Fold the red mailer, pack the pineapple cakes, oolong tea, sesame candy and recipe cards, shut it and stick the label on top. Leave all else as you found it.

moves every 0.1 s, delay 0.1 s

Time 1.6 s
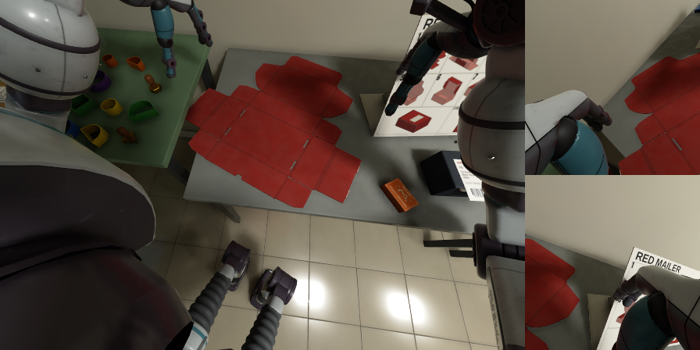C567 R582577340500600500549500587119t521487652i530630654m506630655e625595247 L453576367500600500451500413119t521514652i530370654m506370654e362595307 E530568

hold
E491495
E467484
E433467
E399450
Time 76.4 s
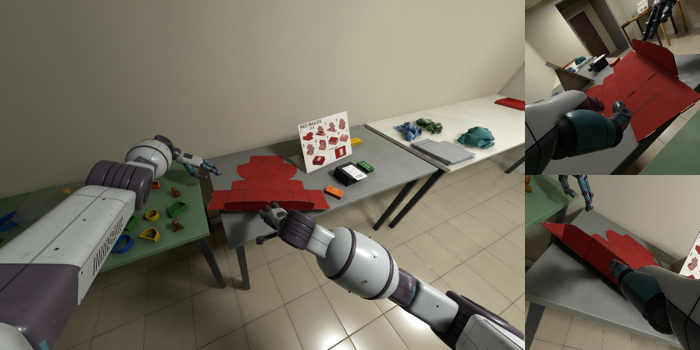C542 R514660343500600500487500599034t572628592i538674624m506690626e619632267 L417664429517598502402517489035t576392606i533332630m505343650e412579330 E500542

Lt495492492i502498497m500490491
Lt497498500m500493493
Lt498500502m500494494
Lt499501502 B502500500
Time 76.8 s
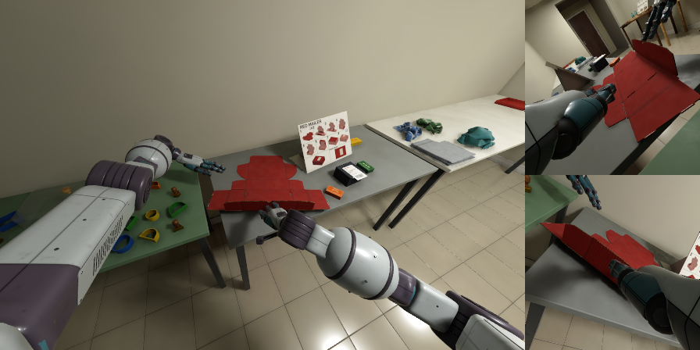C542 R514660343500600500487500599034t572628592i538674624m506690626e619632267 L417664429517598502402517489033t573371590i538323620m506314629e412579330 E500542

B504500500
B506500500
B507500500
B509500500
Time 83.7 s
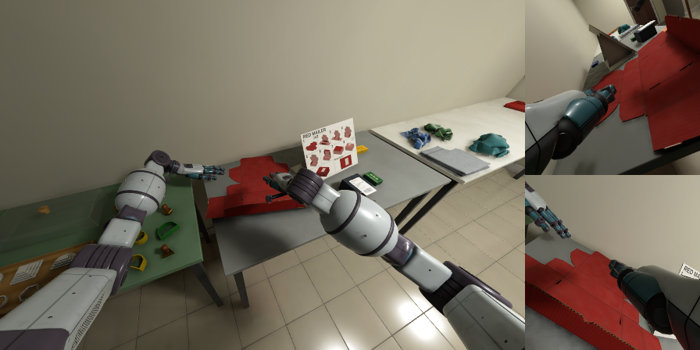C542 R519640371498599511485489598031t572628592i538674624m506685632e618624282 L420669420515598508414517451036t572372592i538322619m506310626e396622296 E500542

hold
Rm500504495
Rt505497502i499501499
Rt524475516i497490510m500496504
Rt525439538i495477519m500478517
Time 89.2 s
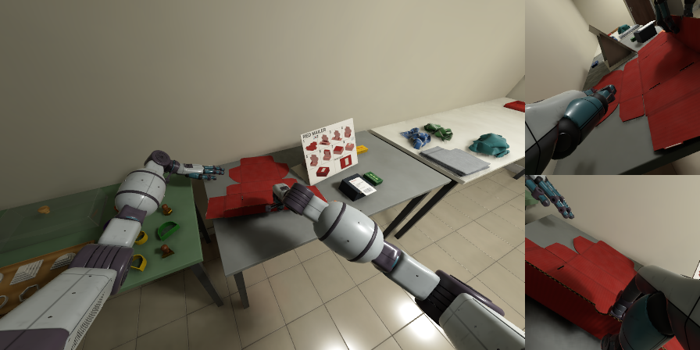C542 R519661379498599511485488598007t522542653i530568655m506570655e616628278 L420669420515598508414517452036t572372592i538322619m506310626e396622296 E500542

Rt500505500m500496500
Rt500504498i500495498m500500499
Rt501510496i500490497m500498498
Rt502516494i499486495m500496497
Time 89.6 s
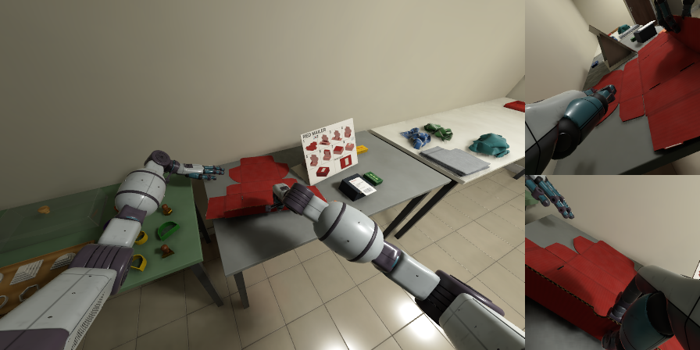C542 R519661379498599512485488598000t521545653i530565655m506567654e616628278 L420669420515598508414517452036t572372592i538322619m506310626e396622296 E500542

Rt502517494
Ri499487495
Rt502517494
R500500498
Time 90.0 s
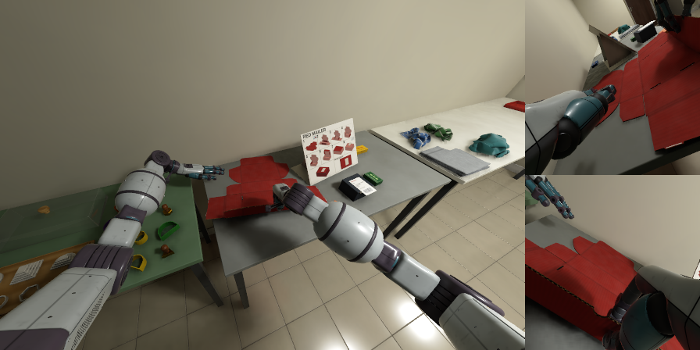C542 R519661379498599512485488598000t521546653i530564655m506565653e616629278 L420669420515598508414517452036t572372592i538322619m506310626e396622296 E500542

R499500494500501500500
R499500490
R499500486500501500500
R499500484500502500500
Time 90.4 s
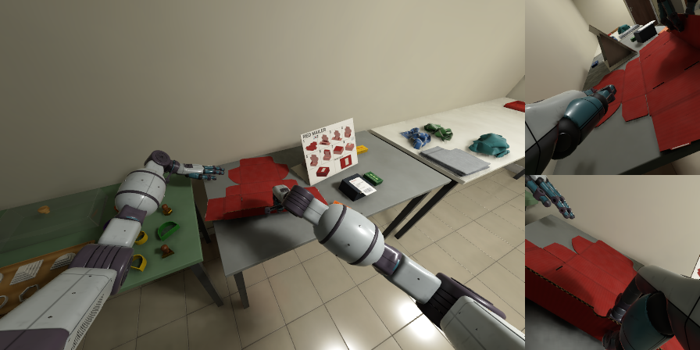C542 R519662376498599512486488598000t521546653i530564655m506565653e616629276 L420669420515598508414517452036t572372592i538322619m506310626e396622296 E500542

R499501483500502500500
R498500483500502500500
R498500484e503501494
R498500484500502499500
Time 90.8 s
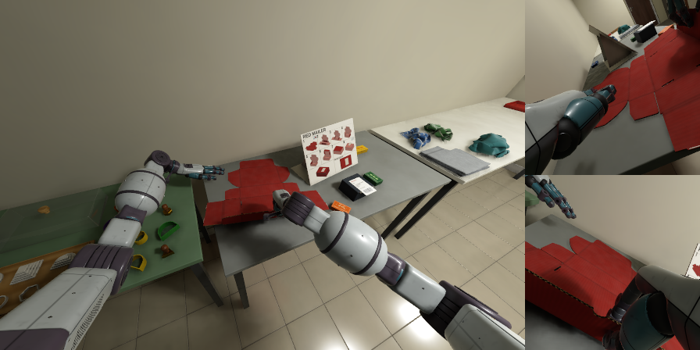C542 R518662369498599512489488599000t521546653i530564655m506565653e617631272 L420669420515598508414517452036t572372592i538322619m506310626e396622296 E500542

R499499484
R498499483499502500500
R499499484
R500500483500502500500
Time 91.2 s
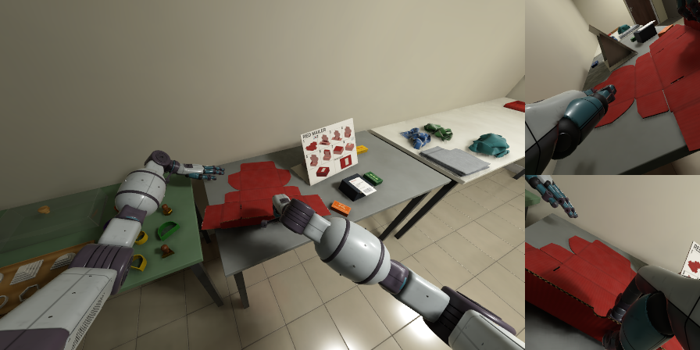C542 R517661363498599512492488599000t521546653i530563655m506565653e617632270 L420669420515598508414517452036t572372592i538322619m506310626e396622296 E500542

R501501483500502499500
R501501484500502500500
R501500484499502500500e503501493
R502500483499502500500
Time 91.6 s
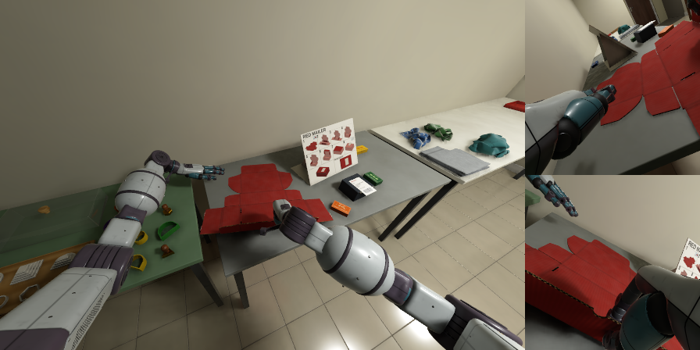C542 R518661356499599513494487599000t521546653i530563655m506566653e618634265 L420669420515598508414517452036t572372592i538322619m506310626e396622296 E500542

R502499484500502499500
R503501484500503499500
R503500484
R505500484499502500500
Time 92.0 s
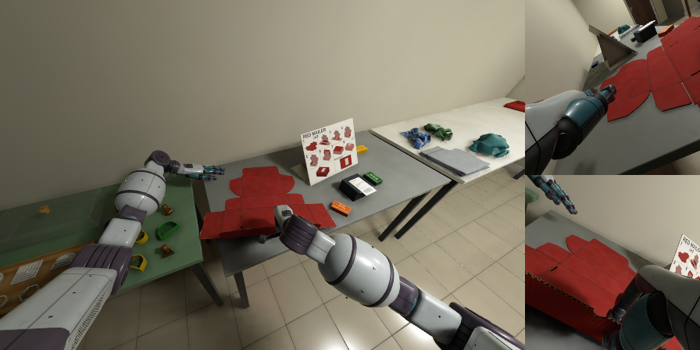C542 R519661349500599513498487599000t521546653i530563655m506566653e620635261 L420670420515598508414517452036t572372592i538322619m506310626e396622296 E500542

R505500485499502500500
R505500487500502500500e505499494
R503499491500502500500
R502500494
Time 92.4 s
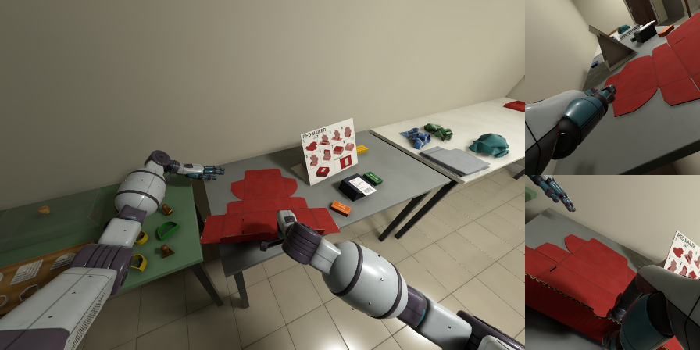C542 R521661343500599513500487599000t521546653i530563655m506566653e621635258 L420669420515598508414517452036t572372592i538322619m506310626e396622296 E500542

hold
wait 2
R502500500500501500500
R503500500500502500500
R504501499500502500500
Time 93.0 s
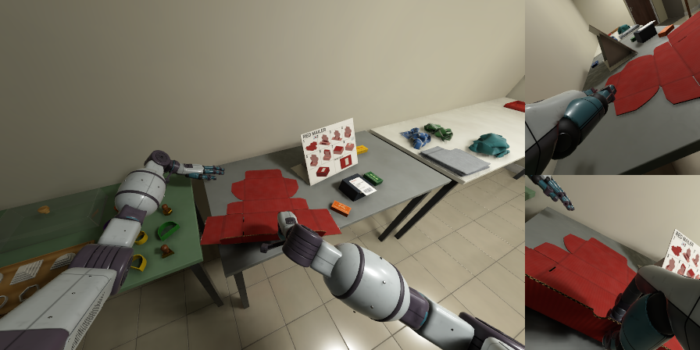C542 R521661342500599512502488599000t521546653i530563655m506566653e622635257 L420669420515598508414517452036t572372592i538322619m506310626e396622296 E500542

R504501499500502500500
R504501499500503499500
R503500499
R502500499500502500500m501494498
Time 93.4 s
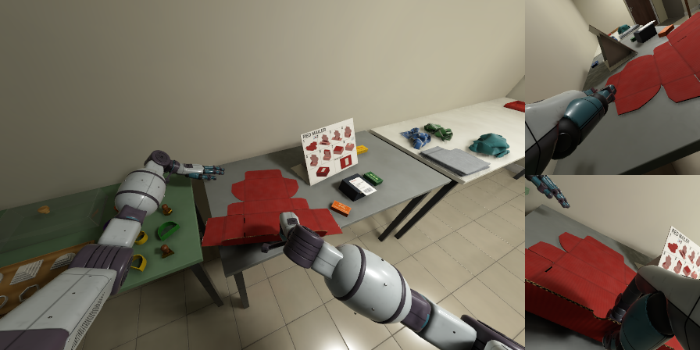C542 R523661342500599512505488599000t521546653i530563655m505567654e622635256 L420669420515598508414517452036t572372592i538322619m506310626e396622296 E500542

hold
hold
hold
Rt502509498i499494498m500497499
Rt500501500i500501500m499500500
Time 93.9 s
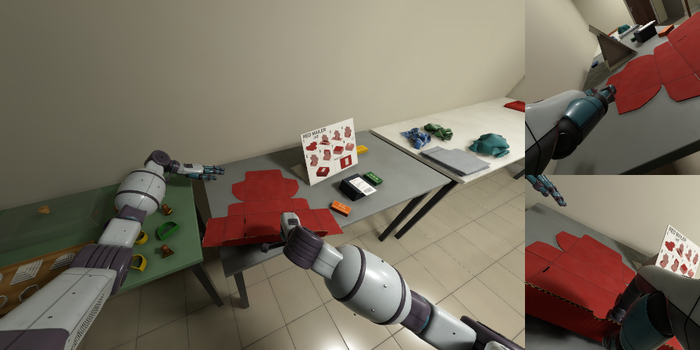C542 R523661342501599513506487599000t521546653i530562655m506567654e622635255 L420669420515598508414517452036t572372592i538322619m506310626e396622296 E500542

Rt500499500m500501500
hold
Rt500500499i500501500m501501500
Rt500499500i500501500m500502500
Rt500495500i500506500m500506500
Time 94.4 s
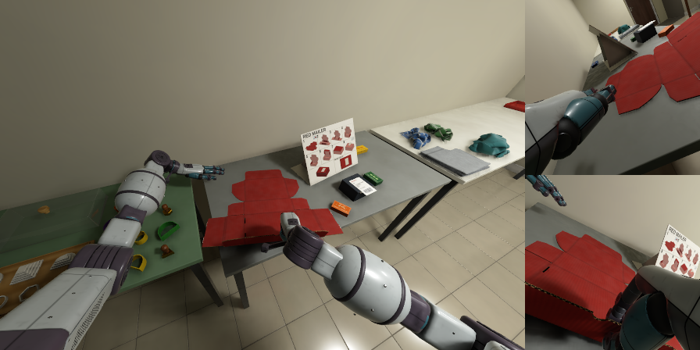C542 R523661342501599513506487599003t520543653i530564655m506568654e622635255 L420669420515598508414517452036t572372592i538322619m506310626e396622296 E500542

Rt501491500i500515501m500510500
Rt501489500i500514500m500511500
Rt501489500i500515500m500511500
Rt500489500i500512499m500511500
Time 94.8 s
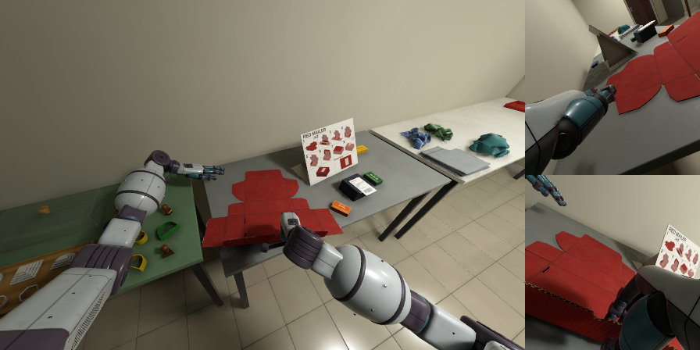C542 R523661342500599512506488599028t521532653i530579655m506581654e622635255 L420669420515598508414517452036t572372592i538322619m506310626e396622296 E500542

Rt500489500i500512500m500511500
Rt500491500i500509500m500509500
Rt500495500
Rt500499500
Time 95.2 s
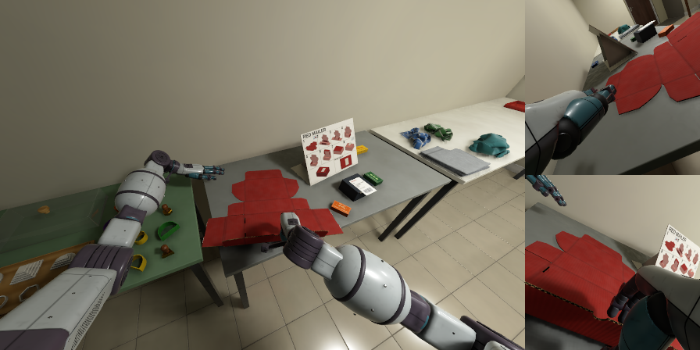C542 R523661342500599512506488599049t521522653i530591655m506592654e622635255 L420669420515598508414517452036t572372592i538322619m506310626e396622296 E500542

Rt500501500
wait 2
R500498500
R500493499
R500488499
R500483499
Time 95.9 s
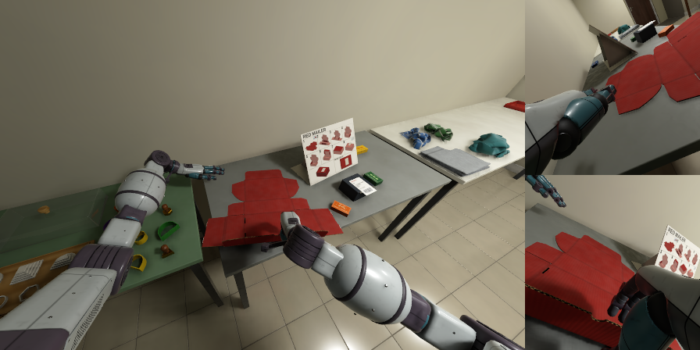C542 R523659341500599513506487599050t521522653i530593655m506593654e622635255 L420669420515598508414517452036t572372592i538322619m506310626e396622296 E500542

R500481499
R500480498e500495510
R499481498499499500500
R496481499498498500500
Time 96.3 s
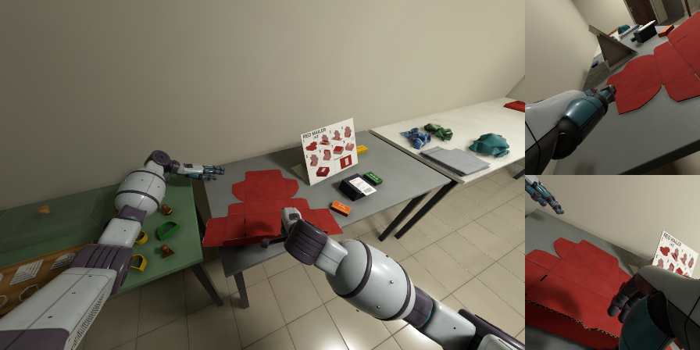C542 R523652341500599513506487599050t521522653i530593655m506593654e622634258 L420669420515598508414517452036t572372592i538322619m506310626e396622296 E500542

R492484499496495499500
R486488499493492499500
R483492500492489499500
R481494500491488500500
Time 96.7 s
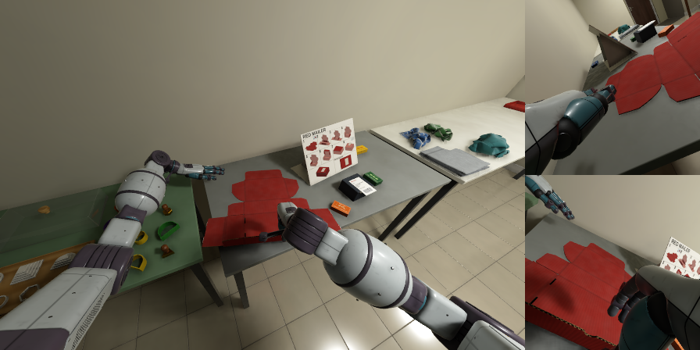C542 R519646340500600506498494600050t521522653i530593655m506593654e619633265 L420669420515598508414517452036t572372592i538322619m506310626e396622296 E500542

R482495499492489500500
R486496500493492500500
R492498500496495500500
hold
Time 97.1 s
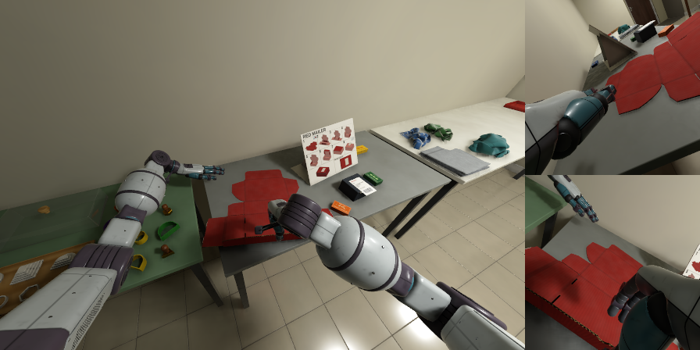C542 R513644340501600496484505599050t521522653i530593655m506593654e615632272 L420669420515599508414517452036t572372592i538322619m506310626e396622296 E500542

hold
hold
Rt506503501i500505500m500501500
Rt535519499i501528498m499516503
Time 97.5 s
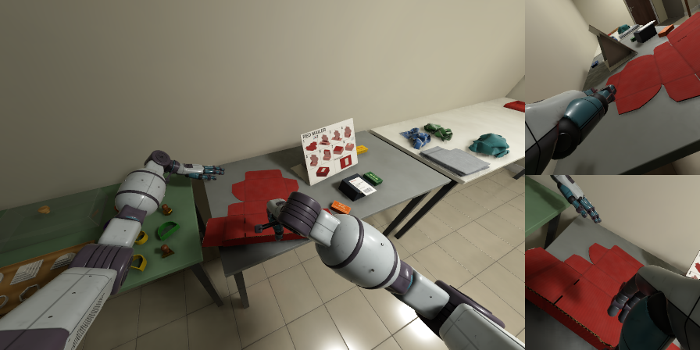C542 R512644340501600495483505598050t521522653i530593655m506593654e614632273 L420669420515598508414517452036t572372592i538322619m506310626e396622296 E500542

Rt560545484i504558486m499547501
Rt560569462i506569472m500573488
Rt528579446i506554469m501572474
Rt494566451
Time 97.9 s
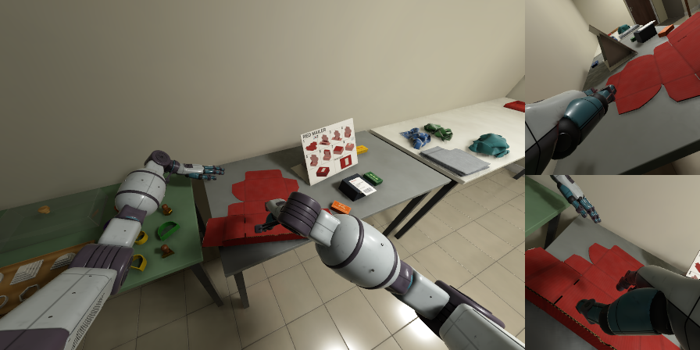C542 R512644340501600495483505598056t592589621i536665631m506665646e615632273 L420669420515598508414517452036t572372592i538322619m506310626e396622296 E500542

Rt481539471i502511489
Rt487516487i501505495m500510490
Rt492505499m500507493
R500503500i500501499 L500501499
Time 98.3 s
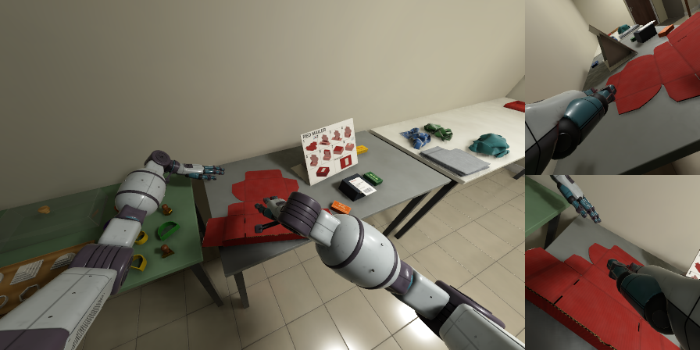C542 R513644340501600495483505598035t576627591i538677620m506686629e615632273 L420669420515598508414517452036t572372592i538322619m506310626e396622296 E500542

R500508499 L500503499
R501514498 L499505497
R501518497500499500500 L498507496
R501520497e507500491 L498508495
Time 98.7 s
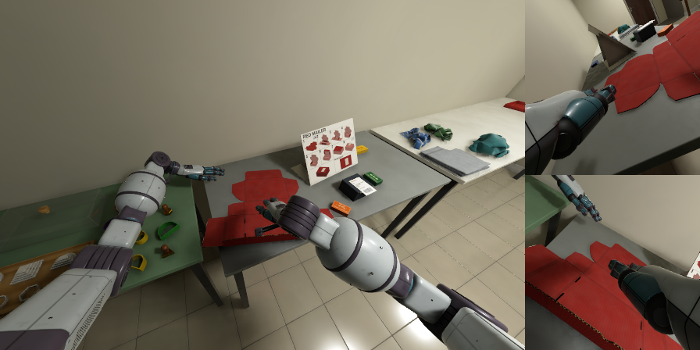C542 R513648339501600495483505598035t573628592i538677620m506690626e615633271 L419671419515598508414517452036t572372592i538322619m506310626e396622296 E500542

R502521497500499500500 L498509495500501500500
R502520498500499500500 L498509495
R501520497 L498509496
R501521497500499500500 L498508496
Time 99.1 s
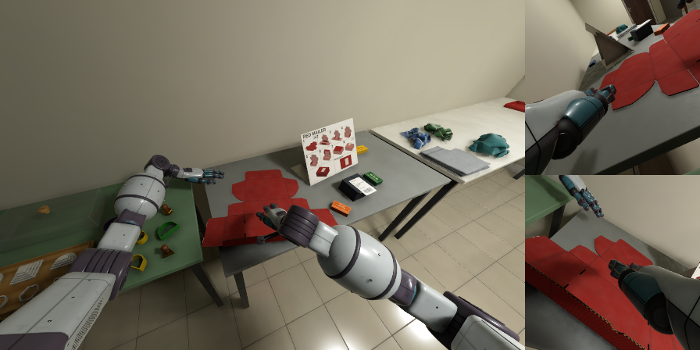C542 R513657338501600495481505598035t572628592i538677620m506690626e618634266 L418675417515598508414517452036t572372592i538322619m506310626e396624293 E500542

R501521496 L498508496
R501521497500499500500 L498508495
R501521497 L498508495500501500500
R501522498 L498508495
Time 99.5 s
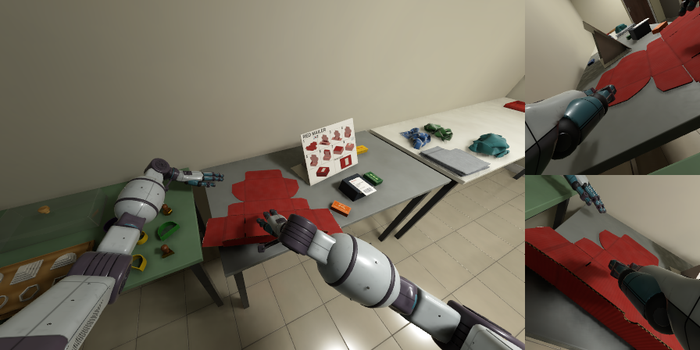C542 R514665337501600495480506598035t572628592i538677620m506690626e619635263 L418678416515598508414517452036t572372592i538322619m506310626e396625292 E500542

R501521498 L499508495
R500521498 L499509495
R501521499e503501493 L499509496
R501520500 L499508496
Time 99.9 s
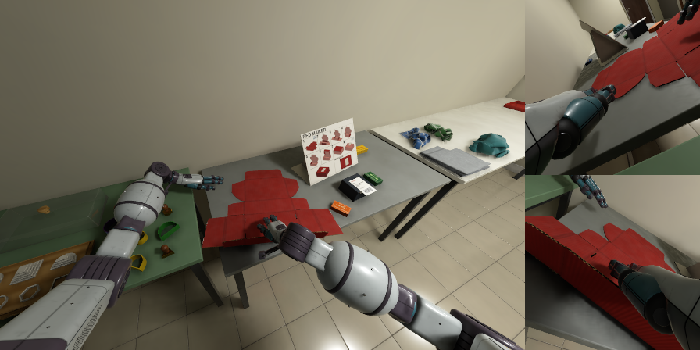C542 R514674336501600494480506598035t572628592i538677620m506690626e619636259 L417681413515598508413517453036t572372592i538322619m506310626e395626291 E500542

R501520501 L499508496500501500500
R500518500 L499508496
R499513500 L499506497
R500508500 L499504498
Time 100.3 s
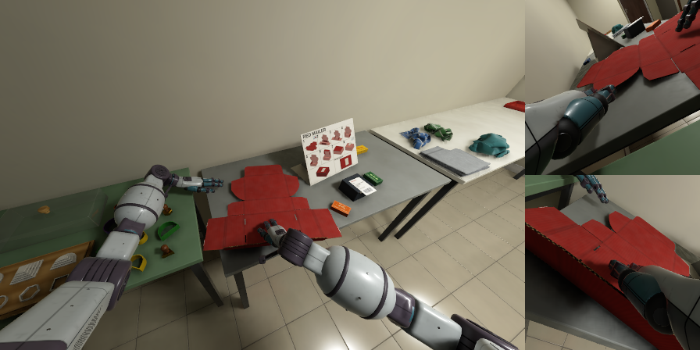C542 R514682336501600495480506598035t572628592i538677620m506690626e619637256 L417684412515598508413517454036t572372592i538322619m506310626e396627289 E500542

R500504500
hold
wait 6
R499501500
R499504500
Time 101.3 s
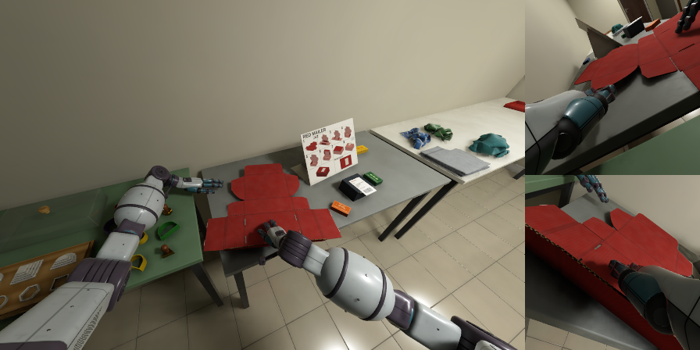C542 R514683336501600495480505598035t572628592i538677620m506690626e619637255 L417685412515598508413517454036t572372592i538322619m506310626e396627289 E500542

R500507500
R500507500
R500507500
R500508500
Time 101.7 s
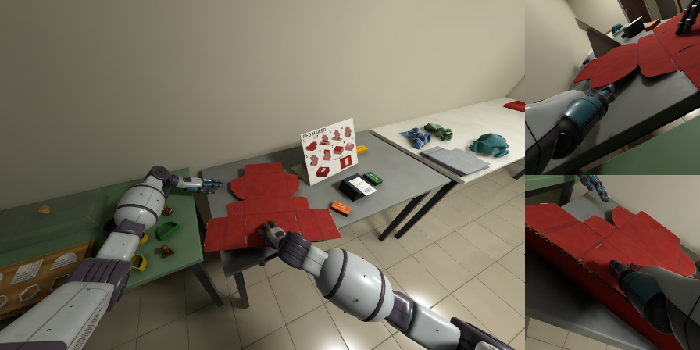C542 R514685336501600495480505598036t572628592i538677620m506690625e619638255 L417685412515598508413517454036t572372592i538322619m506310626e396627289 E500542

hold
R501506500m501497503
R501506500
Rt500501499m501496505
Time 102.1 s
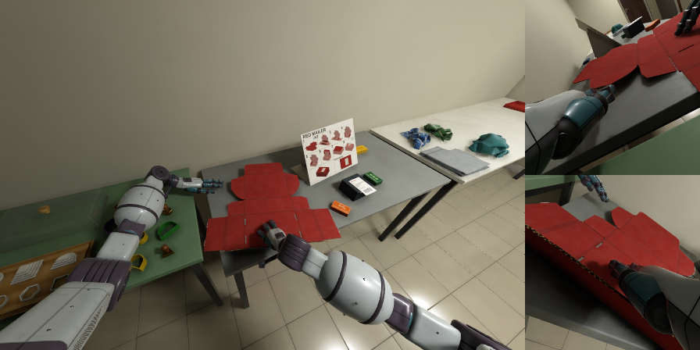C542 R514686336501600497480503598037t572628592i538677620m506692623e619638254 L417685412515598508413517454036t572372592i538322619m506310626e396627289 E500542

R500506500
R500506500m500495506
R501506500m500494507
R501506500496499500500t500500501m501493508
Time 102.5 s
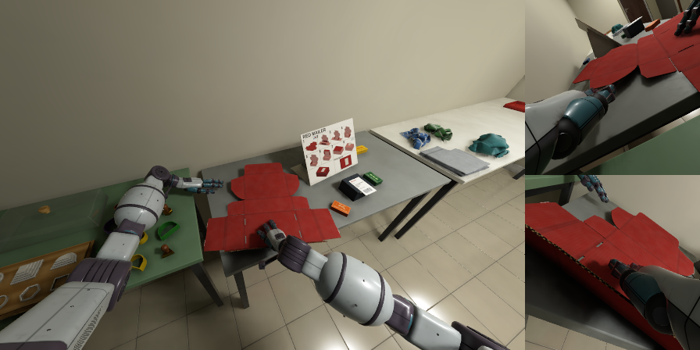C542 R513687337501600498480502598037t573628591i538677620m506693622e619638253 L417685412515598508413517454036t572372592i538322619m506310626e396627290 E500542

Rm501492509
Rt501499501m501492510 L500500501
Rt498500500m501491510
R500505501495500499500t500499500m501491511
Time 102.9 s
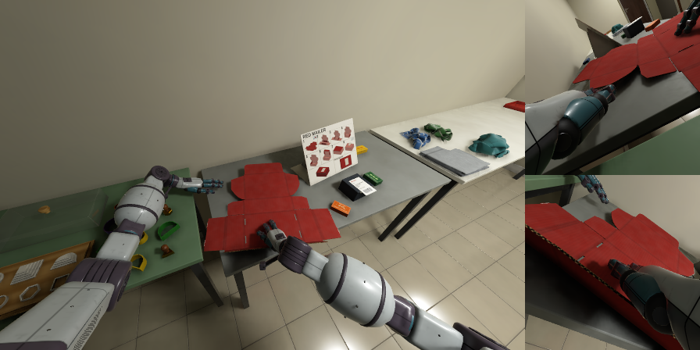C542 R514687337500600499479501598037t574628592i537677620m506692622e619638253 L417685412515598508413517454036t572372592i538322619m506310626e396627289 E500542

R500505504493500499500t498501500
R500505506492500498500m502490511
R501505508491500498500t499501500
R500506508490500498500m501490510
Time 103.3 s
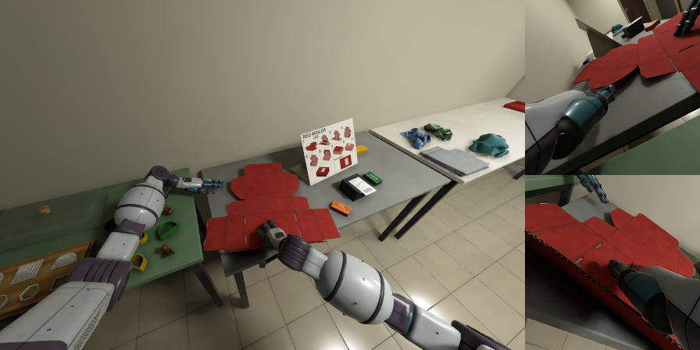C542 R513686339501600498480502598036t573628592i537677620m507691624e618638255 L417685412515598508413517454036t572372592i538322619m506310626e396627290 E500542

R500507507489500498500t501500500
R501508506t499500500m500490510
R501509504490500499500m499490511
R501509501t497501500m499489511
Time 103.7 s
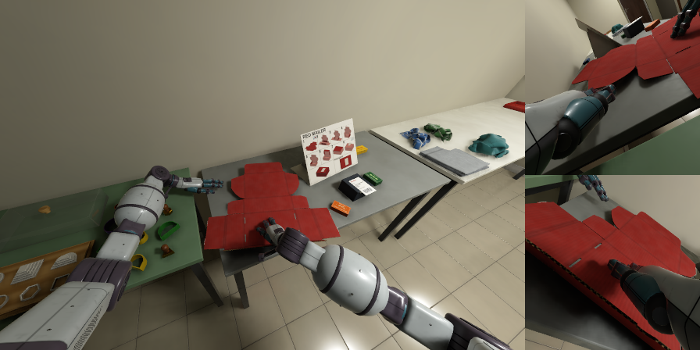C542 R513685341501600496480505598037t575627592i537677620m508690624e617638258 L417685412515598508413517454036t572372592i538322619m506310626e396627290 E500542

Rt498501500
R502509500t500501500m499488512
hold
Rm499490512
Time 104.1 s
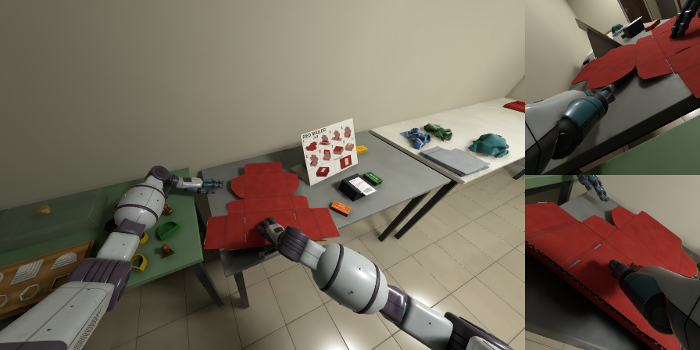C542 R513685341501600495479505598036t573628592i537677620m507691623e617638258 L417685412515598508413517454036t572372592i538322619m506310626e396627290 E500542

Rt498501500
Rt492503500m499488513
Rm498487514
Rt499500500
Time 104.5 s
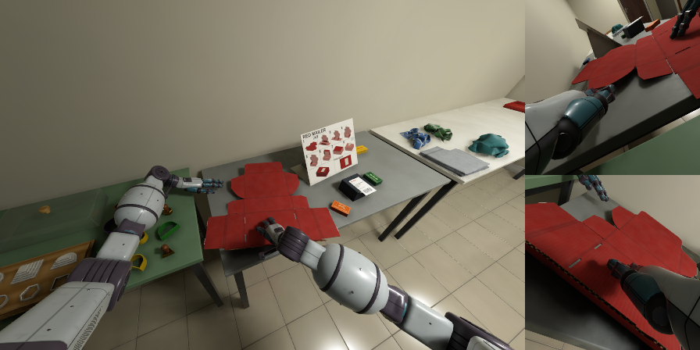C542 R513685341501600495479505598035t571628592i537677620m507691624e617638258 L417685412515598508413517454036t572372592i538322619m506310626e396627290 E500542

Rm498487514 L501502501
R502509500 L504504502
Rm498487513 L507506502500501500500
Rm499488512 L509508503
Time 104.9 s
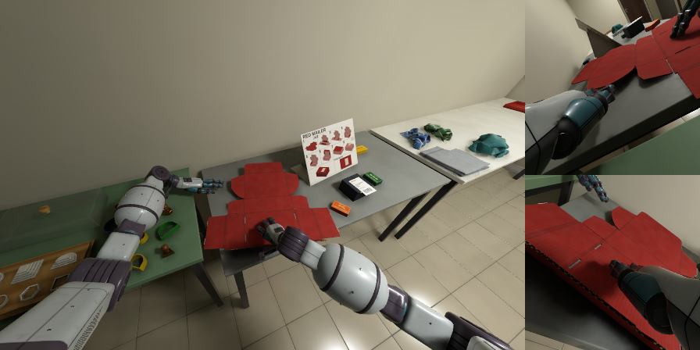C542 R513685341501600495479505598036t572628592i537677620m506690625e617638258 L418686412515598508413517454036t572372592i538322619m506310626e397628290 E500542

L510509503500502500500
Rm498487513 L511509503
L512508504500502500500
R502509500 L512509504
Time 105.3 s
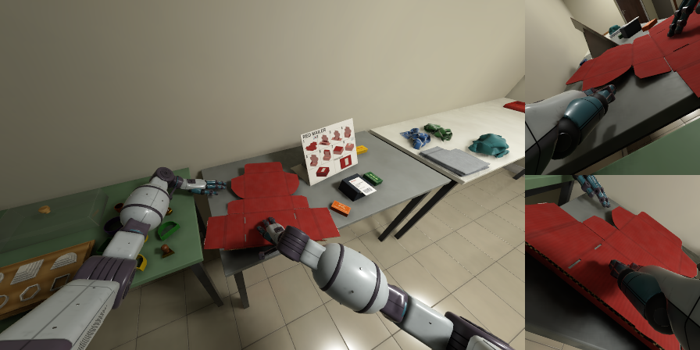C542 R513685341501600495479505598035t572628592i537677620m506690625e617638258 L422689413516598508412518456036t572372592i538322619m506310626e399628292 E500542

L512507504500501500500
L513505503500501500500
L514502503500502500500
Rm498487513 L514501503
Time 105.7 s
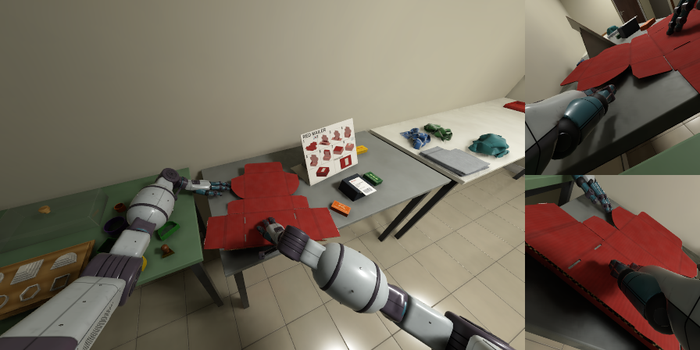C542 R513685341501600495479506598035t572628592i537677620m506690625e617638258 L427691414516598508411518458036t572372592i538322619m506310626e402628293 E500542

L513501504500501500500
L513501504500501500500
Rm498486513 L513499504500502500500
L513497504500503499500
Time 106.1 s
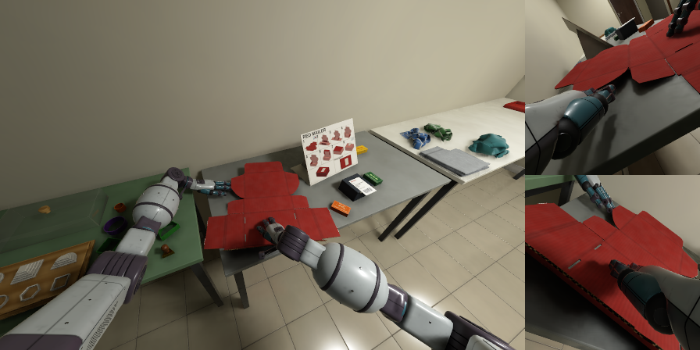C542 R513685341501600495479506598035t572628592i537677620m506690626e617638258 L432691415516598507410518459036t572372592i537323620m506310626e404628295 E500542

R502509499 L511494504500505499500
L508491503501506498500
L506488502501506498500
Rm499486514 L506490500500506498500
